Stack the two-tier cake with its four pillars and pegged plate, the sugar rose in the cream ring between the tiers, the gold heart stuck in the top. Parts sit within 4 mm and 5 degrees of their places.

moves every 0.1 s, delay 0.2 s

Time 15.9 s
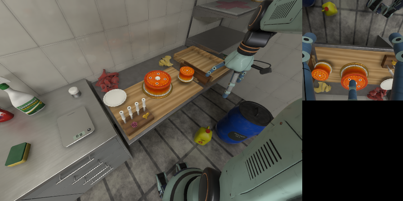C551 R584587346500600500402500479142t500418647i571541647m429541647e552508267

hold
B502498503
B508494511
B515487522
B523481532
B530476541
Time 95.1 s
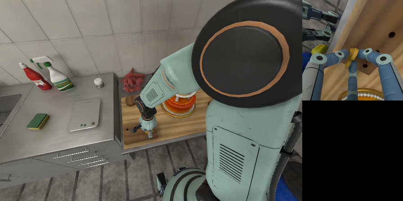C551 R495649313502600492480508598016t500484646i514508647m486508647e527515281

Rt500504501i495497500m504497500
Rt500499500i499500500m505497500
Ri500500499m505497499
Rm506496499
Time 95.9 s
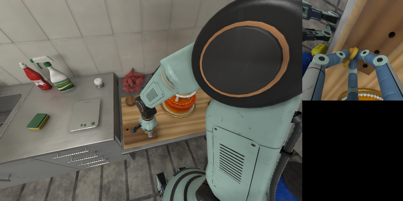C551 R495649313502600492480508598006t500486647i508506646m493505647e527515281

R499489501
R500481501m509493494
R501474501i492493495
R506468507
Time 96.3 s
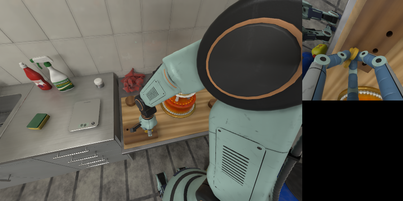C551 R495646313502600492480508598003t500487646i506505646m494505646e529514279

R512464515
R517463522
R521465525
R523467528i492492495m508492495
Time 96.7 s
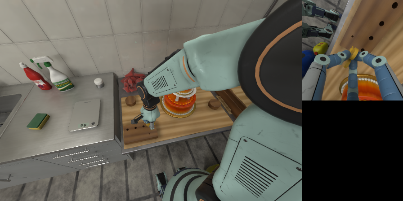C551 R499631318501600492480508598003t500487647i506505646m494505646e536510272

R525467530
R525467530
R525465530
R525465531
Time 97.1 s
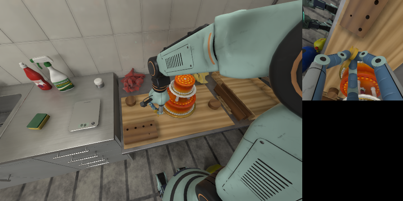C551 R509616330501600492480508598003t500487647i506505646m494504646e541508268

R525466533
R525469534
R525472534
R527474535
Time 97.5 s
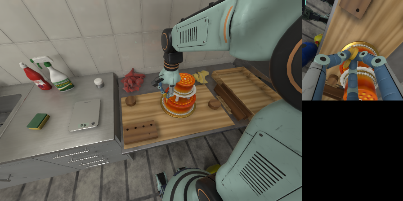C551 R520601344501600492480508598003t500487647i506505646m494504646e543509270

R529479535
R532482537500499500500i493491494m507492494
R533485537
R532489537
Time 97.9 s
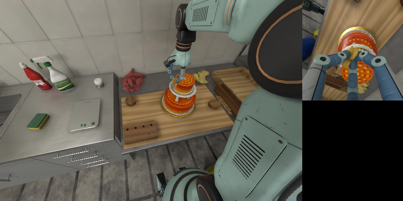C551 R532590359501600492480508598003t500487647i506505646m494504646e544511278

R528497535
R522504529
R515508519
R507508509
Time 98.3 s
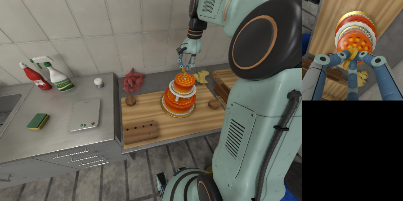C551 R546586375501600491480509598003t500487647i506504646m494504646e546518292

R503506503i494492495m506492495
hold
R500501500
hold
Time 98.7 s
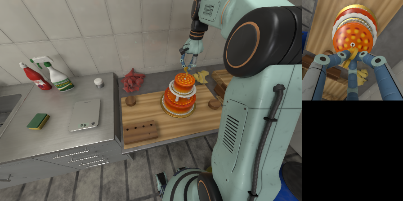C551 R549589378501600492480508598003t500487647i506504646m494504646e548521297

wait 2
R500502500
R499503500499500501500
R500504500
R500504500500500501500
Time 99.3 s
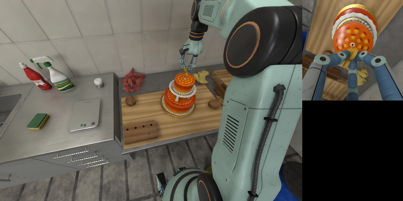C551 R549590378501600492479508598003t500487647i506504646m494504646e548521297

R500504500500500501500
R501504500
R501505500499500501500i495491495m505492496
R501505500
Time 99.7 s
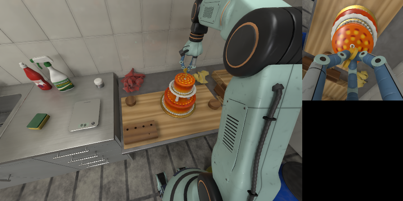C551 R549592378499600491479509597003t500487647i506504646m494504646e548521297

R501505501
R501505501
R500505500
R500505500
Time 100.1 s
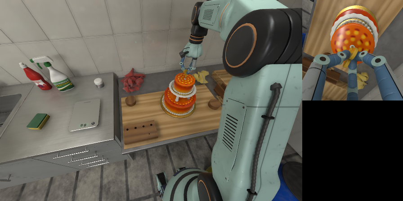C551 R549594379499600490479509597003t500487647i506504646m493504646e548522298

R500506500
R500507499
R500506499
R500504500
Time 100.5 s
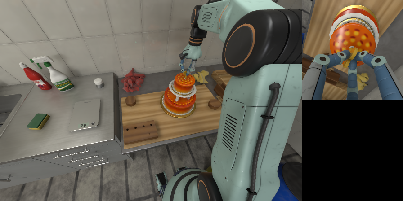C551 R549596379499600490479509597003t500487647i506504646m493503646e548522299

R501503500
R501503500
hold
hold
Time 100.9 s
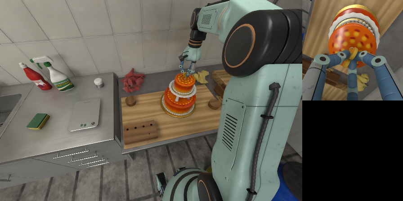C551 R549598378499600490479509597003t500487647i506504646m493503646e548522299

Rt499508496i497494497m504495497
Rt500502499i499498499m501499499
Rt500499500i501501500m499501500
Rt500497500i503502500m497502500
Rt500495500i506503500m494503500
Rt500485499i516508500m483509500
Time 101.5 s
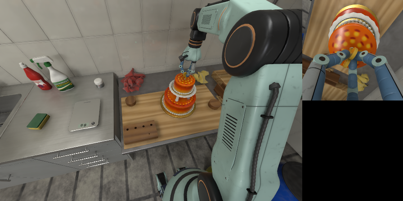C551 R549598378499600490479509597005t500485647i507505646m493505646e548522299

Rt500489500i514507501m486508501
Rt500495500i510505501
Rm497502500
hold
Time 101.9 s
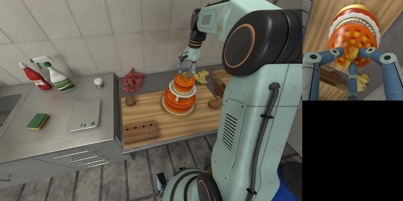C551 R549598378499600490479509597034t500473647i520512646m479512647e548522299

R500499500
R500494500
R500488500
R500482500
R499479498t500493499i506504500m494504500
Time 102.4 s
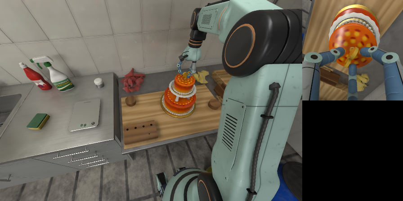C551 R549597378499600490479509597035t500474647i522513646m478513646e548522299

R497481489501500500500t500481499i516510500m483509500
R495483478502500500500t500471500i526515500m474515500
R493484466503500500500t500466500i532518500m468518500
R490486458503500500500t500474500i528516500m473516500
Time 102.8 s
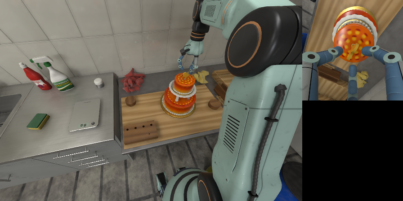C551 R549589376499600491479509597049t500467646i528516647m472516647e548520295

R489488454503500499500t500484500
R489491454502500499500t500489500
R489494458502500500500
R491496463502500500500t500497500
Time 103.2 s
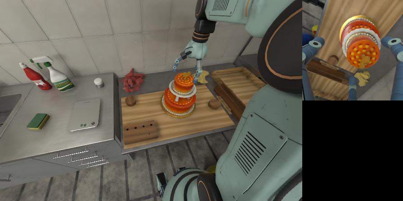C551 R545583359499600496479503598123t500432647i561535647m439535647e547510275

R494497474t500501500
R497498484500500500500
R499500494
hold
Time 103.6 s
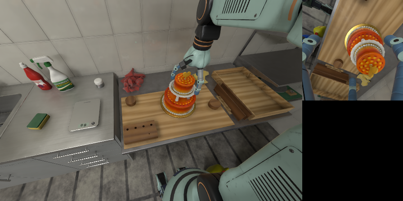C551 R541581344500600500479500598130t500426647i563536647m437536647e547506258

R500500500
hold
hold
hold
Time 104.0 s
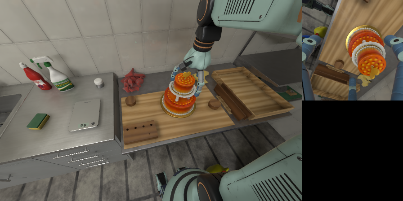C551 R541581342500600500479500598130t500427647i563536647m437536647e547506256

hold
hold
hold
hold
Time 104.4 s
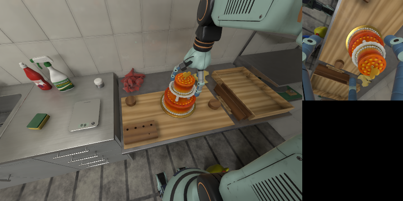C551 R541581342500600500479500598130t500427647i563536647m437536647e547506256

hold
hold
hold
hold
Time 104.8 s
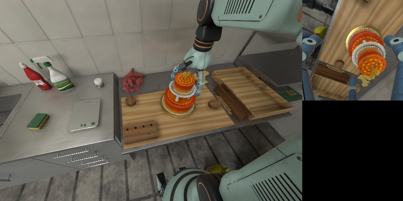C551 R541581342500600500479500598130t500427647i563536647m437536647e547506256

done
